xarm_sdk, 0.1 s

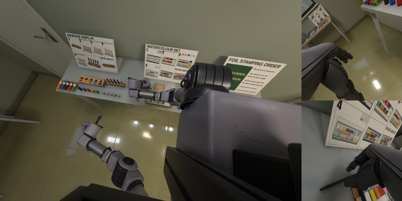R 302 -452 45, 0 0 -100, -65 -76 0, 9, tips 13 32 126, 22 67 129, 5 44 66, -12 42 58, -28 39 52. L 622 -23 60, 0 0 -100, -100 0 0, 96, tips 15 12 123, 26 -105 124, 5 -106 125, -16 -106 122, -40 -102 103. Base. Camera 170 -51 888, 6 -31 -95, -98 -19 0
right.set_servo_cartesian([301.9, -451.5, 44.8, -179.9, -0.2, -40.3])
right.set_gripper_position(76)
right.move_thumb(13.5, 32.0, 126.5)
right.move_index(22.1, 66.8, 129.1)
right.move_middle(5.0, 44.4, 66.0)
right.move_ring(-11.7, 42.1, 58.0)
right.move_little(-27.6, 39.4, 52.0)
left.set_servo_cartesian([622.1, -23.5, 59.8, 180.0, 0.0, -90.0])
left.set_gripper_position(850)
left.move_thumb(15.0, 12.0, 123.1)
left.move_index(25.9, -105.4, 124.4)
left.move_middle(5.0, -106.2, 125.3)
left.move_ring(-16.1, -106.3, 121.7)
left.move_little(-39.7, -102.0, 103.2)
base.move(0.0, 0.0, 0.0)

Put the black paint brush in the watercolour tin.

right.set_gripper_position(574)
right.move_thumb(15.5, -8.0, 124.5)
right.move_index(25.8, 101.4, 126.1)
right.move_middle(5.0, 44.4, 72.0)
right.move_ring(-11.7, 40.1, 65.0)
right.move_little(-26.6, 37.3, 58.0)
base.move(0.0, 0.1, 0.0)
